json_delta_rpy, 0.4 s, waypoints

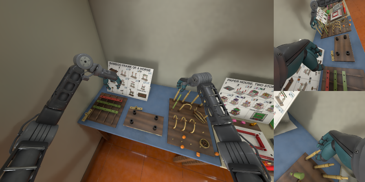R 744 -287 176, -1 0 -100, 100 10 -1, 26, tips 15 26 124, 24 67 125, 7 67 125, -10 40 67. L 621 193 281, -1 0 -100, -35 94 0, 36, tips 15 -21 124, 24 -72 125, 6 -72 125, -10 -40 66. Base. Camera 237 7 715, 64 6 -76, 9 -100 0

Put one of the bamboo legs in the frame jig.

{"right": {"position": {"x": 1.0, "y": -1.2, "z": -44.7}, "rotation": {"roll": 0.0, "pitch": -0.5, "yaw": -0.5}, "thumb": {"thumb_x": 0.1, "thumb_y": -0.5, "thumb_z": 0.3}, "index": {"index_x": 0.1, "index_y": -0.3, "index_z": 0.1}, "middle": {"middle_x": 0.0, "middle_y": 0.2, "middle_z": 0.1}, "ring": {"ring_x": 0.0, "ring_y": 0.8, "ring_z": -0.5}}, "left": {"thumb": {"thumb_x": 0.0, "thumb_y": -0.7, "thumb_z": -0.5}, "index": {"index_x": 0.0, "index_y": -0.2, "index_z": 0.0}, "middle": {"middle_x": 0.0, "middle_y": 0.7, "middle_z": -0.3}, "ring": {"ring_x": 0.0, "ring_y": 0.4, "ring_z": 0.0}}}
